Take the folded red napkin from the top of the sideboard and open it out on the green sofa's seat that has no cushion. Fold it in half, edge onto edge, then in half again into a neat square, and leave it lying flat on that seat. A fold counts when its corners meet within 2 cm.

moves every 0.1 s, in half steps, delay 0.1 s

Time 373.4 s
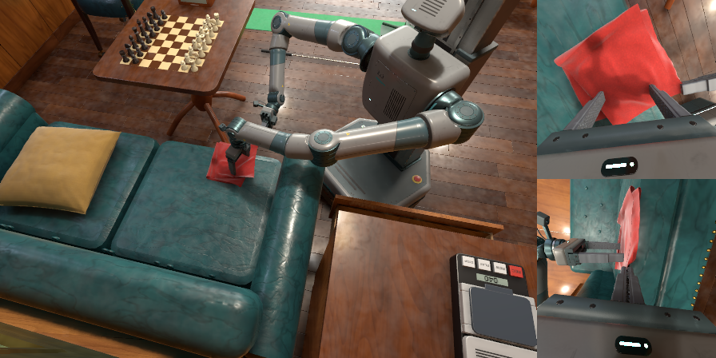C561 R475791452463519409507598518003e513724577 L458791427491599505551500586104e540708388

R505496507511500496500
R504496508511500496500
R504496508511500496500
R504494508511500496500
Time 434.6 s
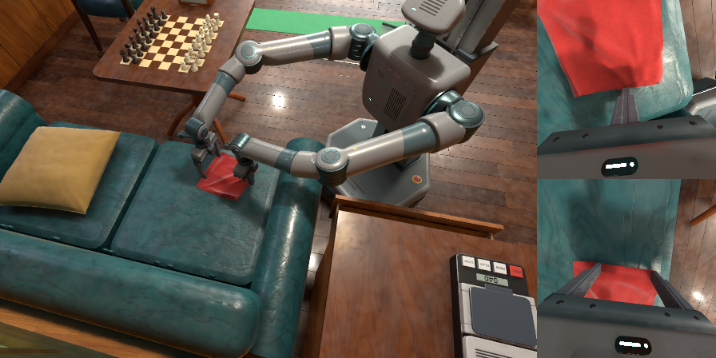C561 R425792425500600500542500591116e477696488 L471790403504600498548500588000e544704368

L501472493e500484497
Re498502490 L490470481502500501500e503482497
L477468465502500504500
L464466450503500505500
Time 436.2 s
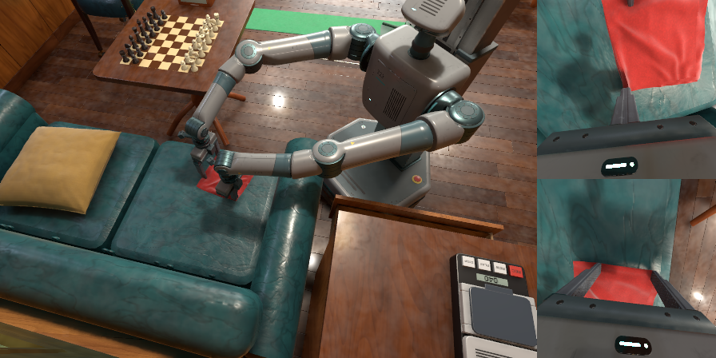C561 R425792426500600500542500591116e477695487 L455785382497600501548500588000e542706376

L503520500
L503516500
L506512499
L506510499
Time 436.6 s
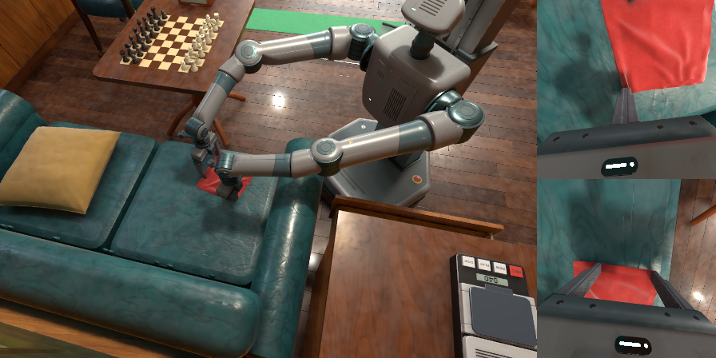C561 R425792426500600500542500591116e477695487 L455789382497600501548500588000e541708379

L504508501
L504508501
L504508501
L506508499
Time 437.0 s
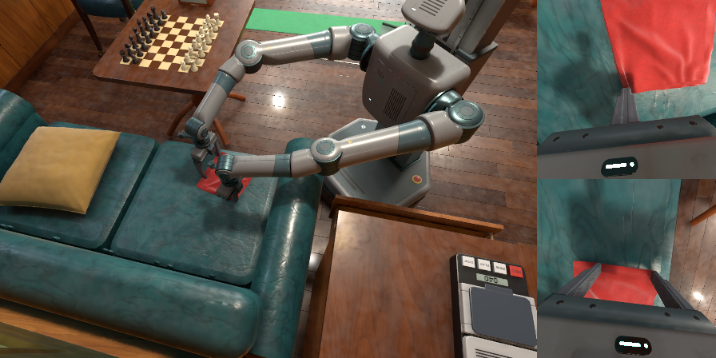C561 R425791426500600500542500591116e477695487 L454790382497600501548500588000e541709381

hold
L507508501
hold
hold
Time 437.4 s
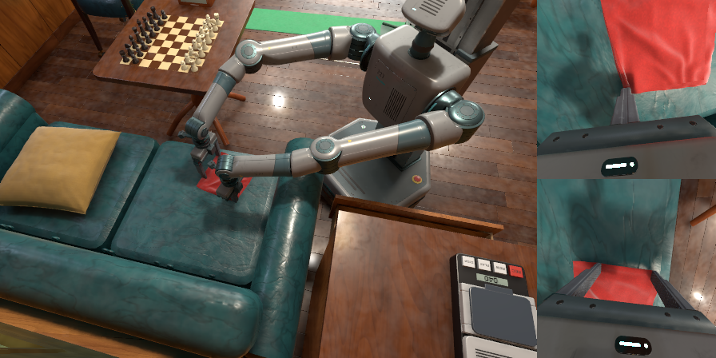C561 R425791426500600500542500591116e477695487 L454790382497600501548500588000e541710382

hold
hold
R503494500
R503484500
R503470500
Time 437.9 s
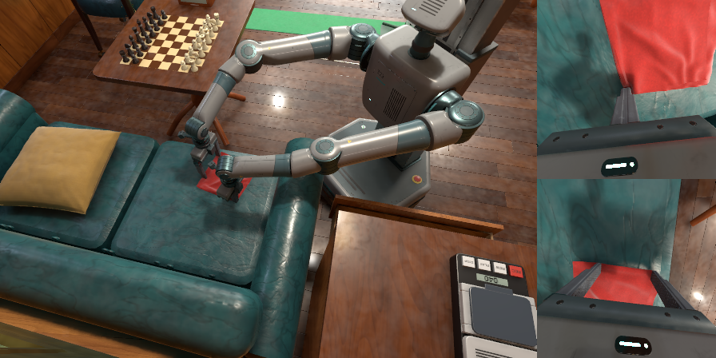C561 R425791426500600500542500591116e477695487 L454791382497600501548500588000e541710381

R506458499499500502490
R523454503489502507490
R548458508480504512468
R572464513469506516500e497454632
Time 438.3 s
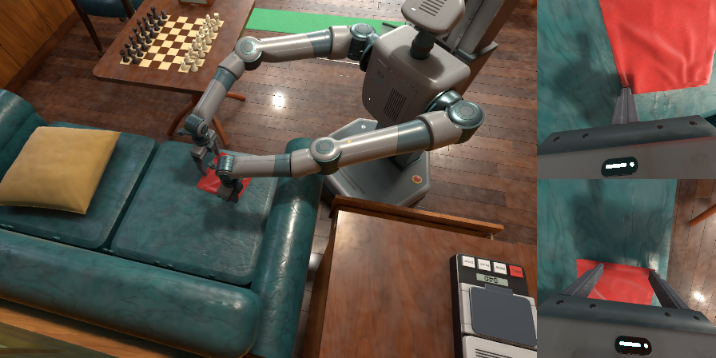C561 R427786426498600498542503591101e476689495 L454791382497600502548500588000e541710381

R588468513462506518466e507454648
R599470512459506518500
R605474508458504517490
R606480494463504514500
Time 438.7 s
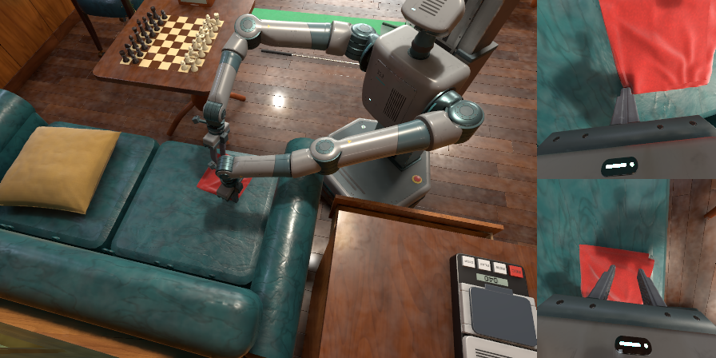C561 R439781428487597479544525586041e478682518 L455791382497600501548500588000e541710381

R600492479471502510492
R594502461481502508500
R589510454485502506492
R583514452488502505500
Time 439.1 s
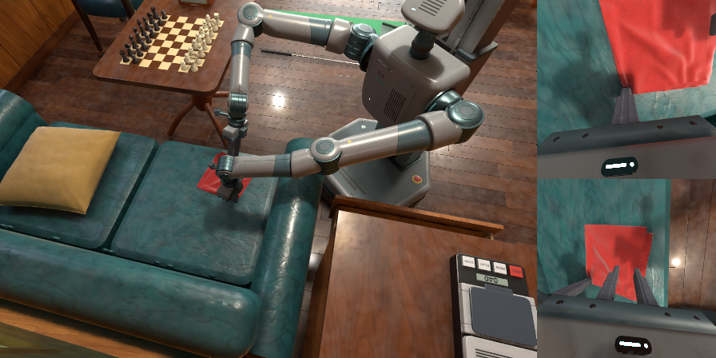C561 R455780425480591465543541581025e479684525 L455791382497600501548500588000e541710381

R579514454489502504500
R563518461492500504500e492524475
R543522473e493522476
R524522486e496518483
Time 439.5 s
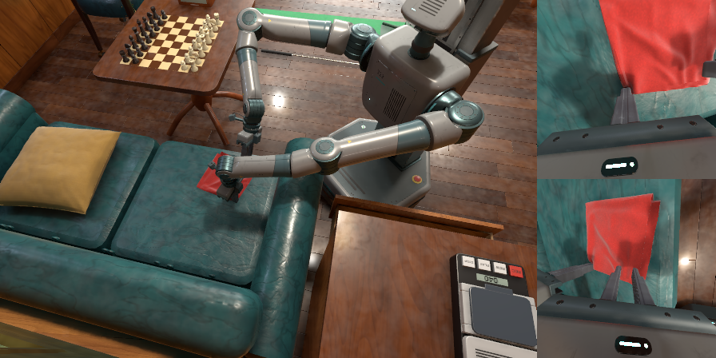C561 R467783417477589459542547578025e478687521 L455791382497600501548500588000e541710382

R509520495e497516487
R504514498
hold
hold
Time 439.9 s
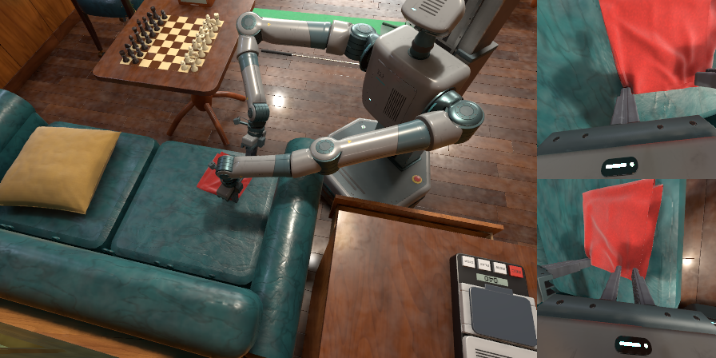C561 R468786417477588459542547578025e478689520 L455791382497600501548500588000e541710381

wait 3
R503500500
R503502500
R503504500
R501504498
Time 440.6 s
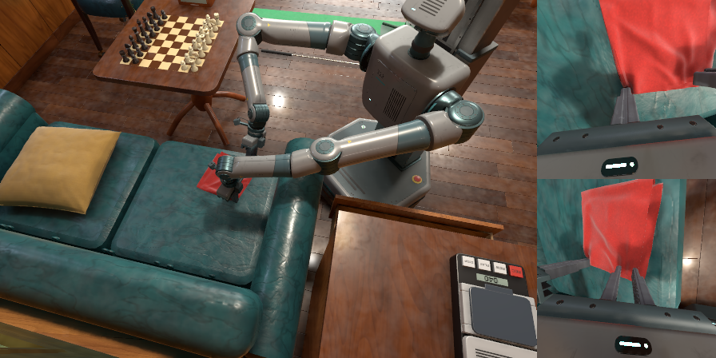C561 R468787417477588459542547578025e478690520 L455791382497600501548500588000e541710381

R501504498
R501504498
R501504498
R500504500
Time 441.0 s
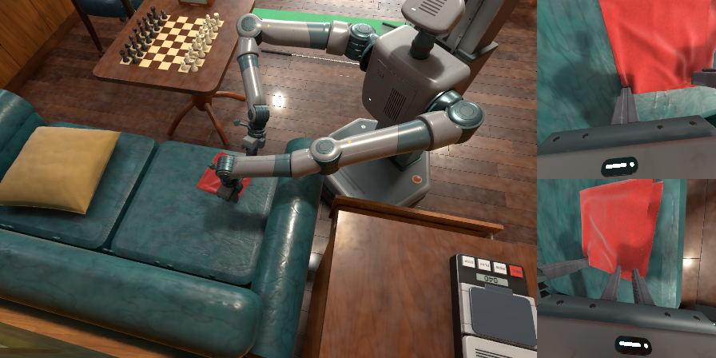C561 R468788416477588459542547578025e478690520 L455791382497600501548500588000e541710381

R500504500
R501504498
R503504500
hold
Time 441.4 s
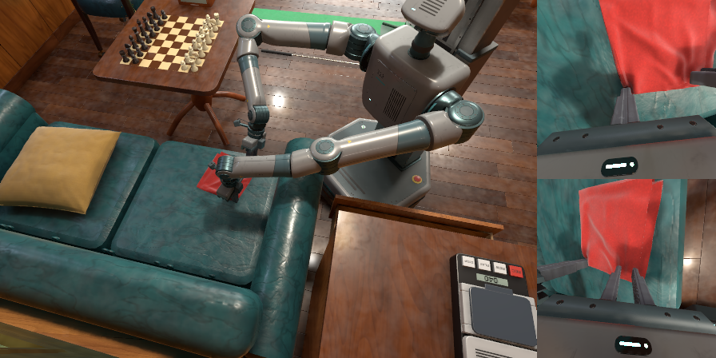C561 R468789416477588459542547578025e478691520 L455791382497600501548500588000e541710381

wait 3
R504502501
R505502504
R506502505
R506502505
